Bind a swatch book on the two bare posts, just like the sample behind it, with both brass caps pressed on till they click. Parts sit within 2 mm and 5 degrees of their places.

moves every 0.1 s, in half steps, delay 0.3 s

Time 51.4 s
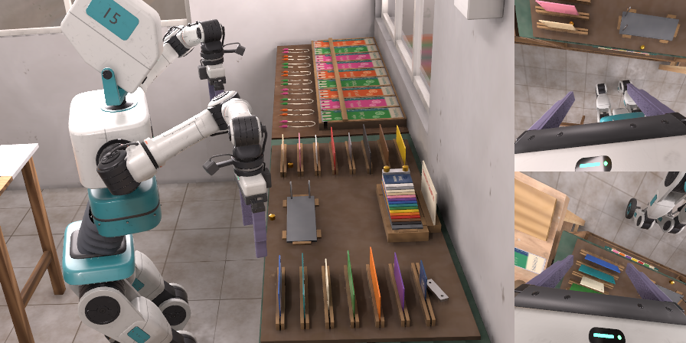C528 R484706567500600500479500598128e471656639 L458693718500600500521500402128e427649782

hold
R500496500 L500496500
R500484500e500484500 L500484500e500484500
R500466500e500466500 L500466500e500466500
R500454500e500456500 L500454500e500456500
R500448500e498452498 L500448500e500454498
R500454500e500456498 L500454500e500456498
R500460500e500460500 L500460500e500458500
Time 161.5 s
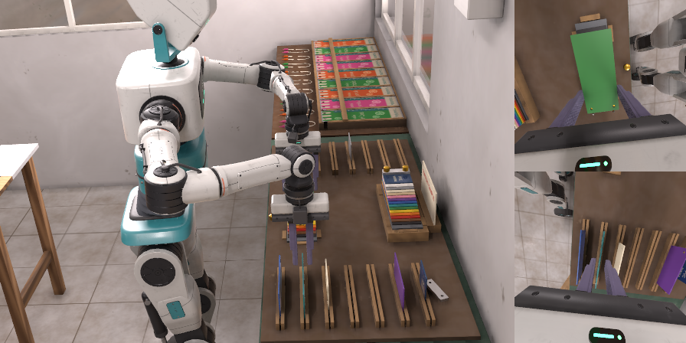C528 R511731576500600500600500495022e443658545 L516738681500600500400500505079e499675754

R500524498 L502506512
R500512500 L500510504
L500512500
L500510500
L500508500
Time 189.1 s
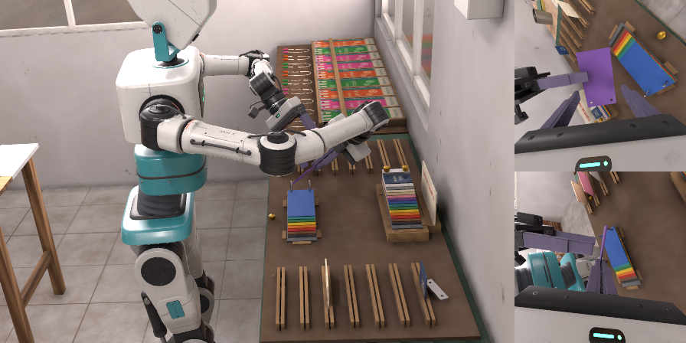C528 R527712665448571547553570452002e500664590 L528712677552571452448570548100e488674783

L506510494
L512518488
L512518486
L508514490
L504508496
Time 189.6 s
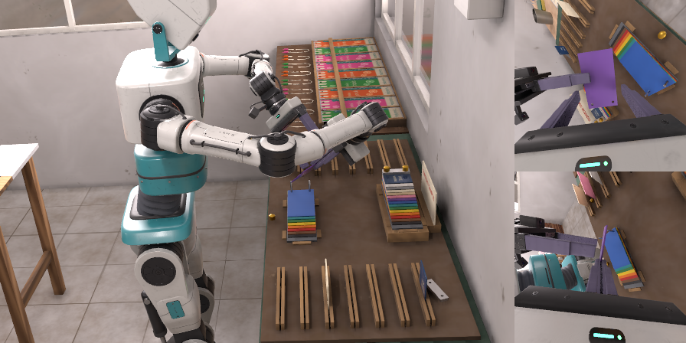C528 R526712666448571548552571452002e500665589 L528713676552571452448571548100e488675783

hold
hold
L500500500500500500469
hold
hold
hold
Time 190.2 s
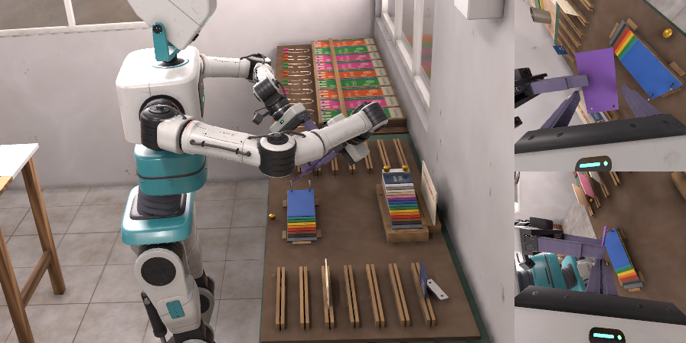C528 R526712665448571548552571452002e500665589 L531716674552571452448570548100e489677781

hold
hold
hold
hold
R500500500500500500520
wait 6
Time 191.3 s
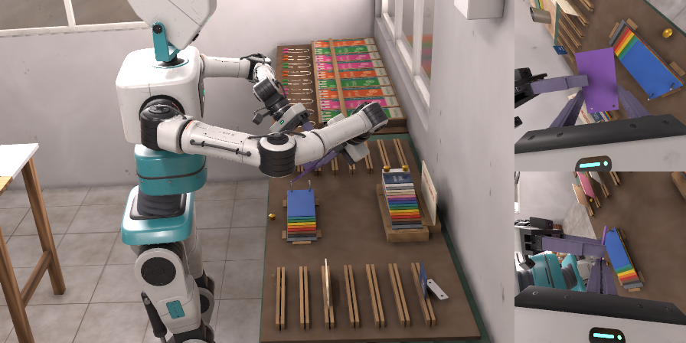C528 R526712665448571548552571452002e500665589 L531716674552571452448570548079e489677781

hold
R510484488
R523470477
R523468471498496496500 L496506500502494506500
R517474469498492492500 L492514504504488512500
R505488464499486484500 L490520506507484518500
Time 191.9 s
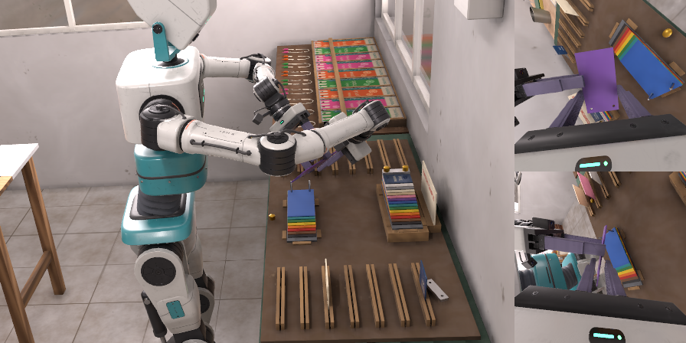C528 R528709664448571548552571452022e500664590 L531716674552571452448570548079e489677781

R493504462497480478500 L488526508511480522500
R487512460495476474500 L484528507513478524500
R489512460495476474500 L482528509511476526500
R489510460497476474500 L482526509511476526500
R489510460497474474500 L482528507511476526500
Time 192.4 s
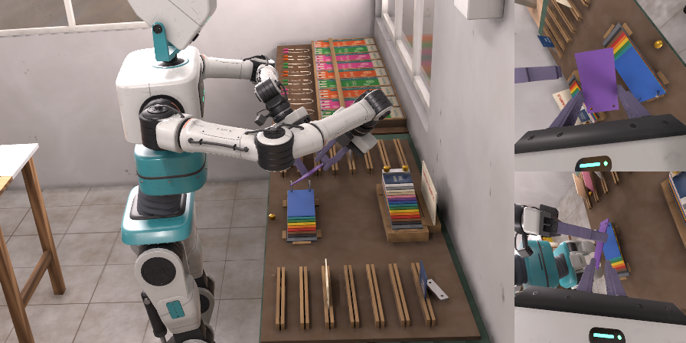C528 R530706654453579540567561459022e499659587 L528722675546581464431558544079e492677775

R489510460495474474500 L482528505511478526500
R489512462495476474500 L482526507511478526500
R489510462497476474500 L482526509511476524500
R489510460497476474500 L480526507511476524500
R491510460495476474500 L480524505511478526500
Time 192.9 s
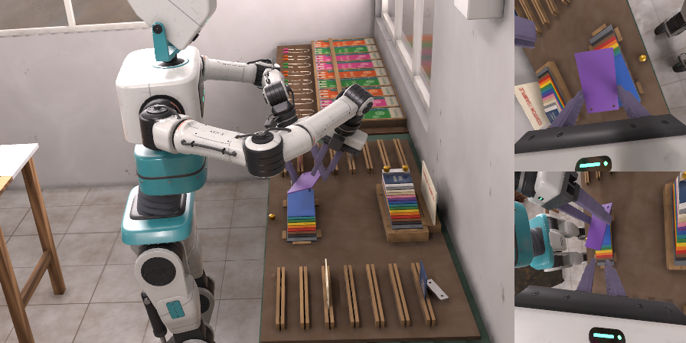C528 R527709643468591527589539476022e493657577 L523729678529594482411533530079e496677765

R491510462495476474500 L482522505511478524500
R491508462497476474500 L484520505509482520500
R491508462497476474540 L486516506507486516500
R491508464495476474540 L492510504506490510500
R491508464495474474540 L496506502502494506500
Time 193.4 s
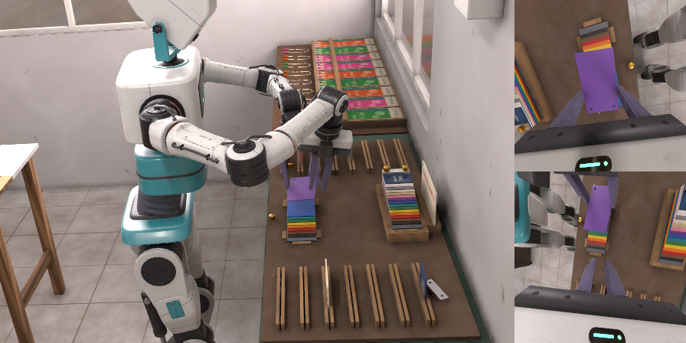C528 R525712632487597519599513497022e484657566 L517736679507600496401508511079e498679755

R491506462497474474540
R491506464497478476540 L500500500500500500500
R493506470497482480540
R495504478497484484538
R496502488
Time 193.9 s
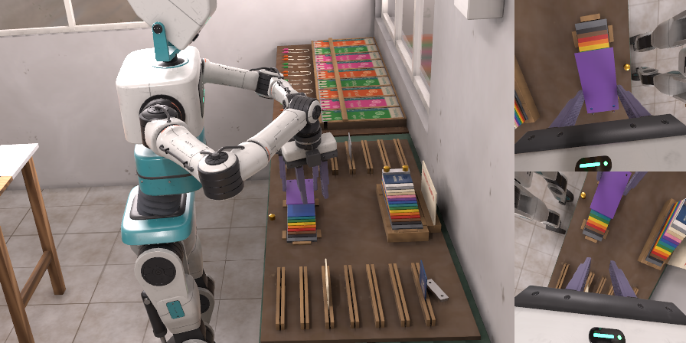C528 R523714621509598515597488521056e470657555 L516738680500600500400500505079e498680753

R498502496500498498500
hold
hold
hold
L502500508
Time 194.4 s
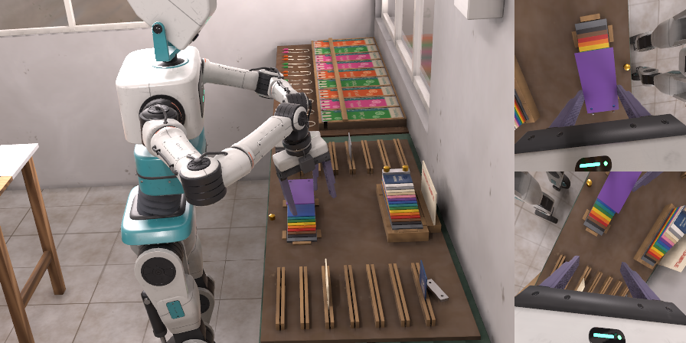C528 R521715617518597515593478531100e461658550 L516738680500600500400500505079e498680753

L501502518
L503504526
L503504528
L501504518
L500506508
L500510504
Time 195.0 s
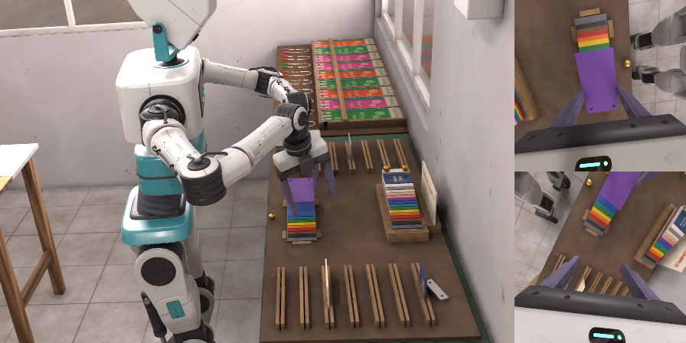C528 R521715617518597515593479530100e461658550 L516739684500600500400500505079e497681756

L500512502
L500510500
L500508500
hold
hold
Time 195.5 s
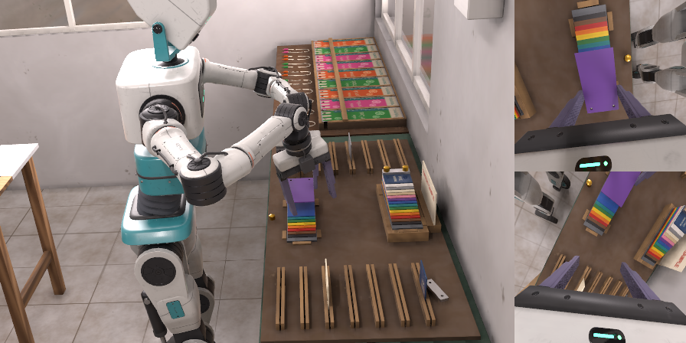C528 R521715617518597515593479530100e461658550 L516741686500600500400500505079e496682759

hold
L502514500
L502530500e500504500
Re500494500 L500534500e498508500
L500528500500500500521
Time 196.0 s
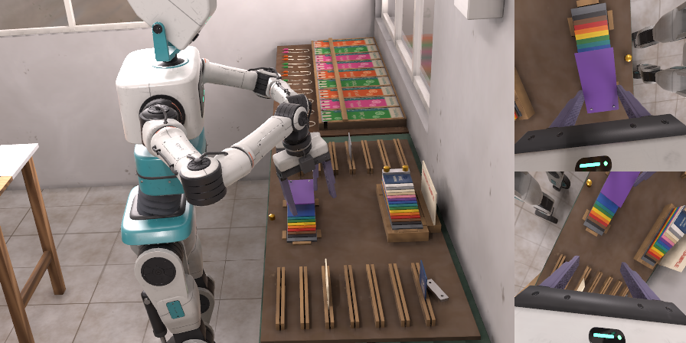C528 R521715617518597515593479530100e461658550 L516742686500600500400500505079e496682759

L500516500
hold
hold
hold
hold
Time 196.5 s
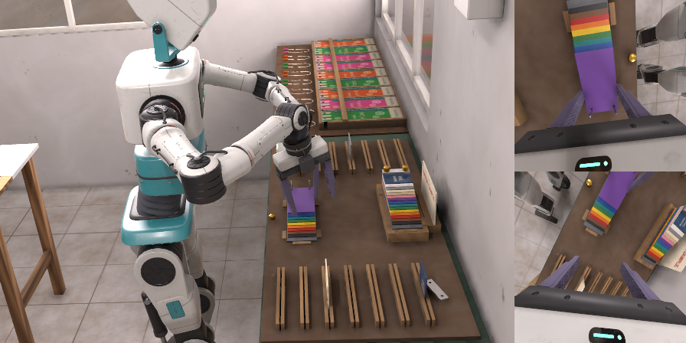C528 R521715617518597515593478530100e461657550 L516749686500600500400500505082e495684758

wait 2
L500482500
L500460502
L502442514
L501436532
L504450560
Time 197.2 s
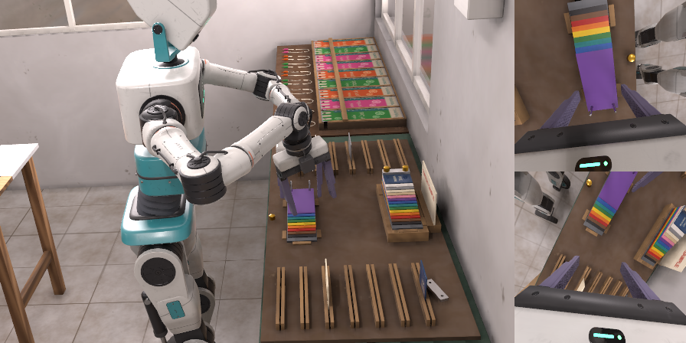C528 R521715617518597515593479530100e461657550 L516746686500600500400500505100e495684759

L507470584
L507482598
L507486602
L507486602
L507486602502500500460
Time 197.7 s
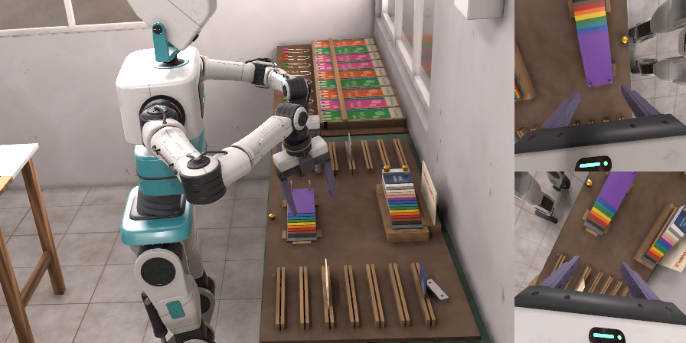C528 R521715617518597515593478530100e461657550 L517734702500600500400501505100e494678770

L506488604502500500460
L506488604500500502460
L507486602500500502460
L507486602502500500460e446474554
L507490596502500500462
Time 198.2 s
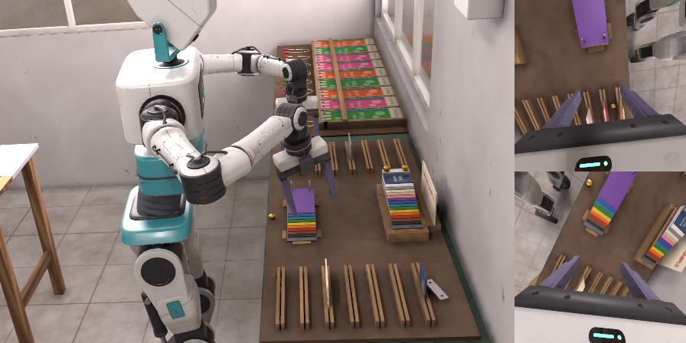C528 R521715617518597515593478530100e461657550 L519730731501600500400501505084e481674792

L507496586
L504508558
L501518532
L502516514
L502510504
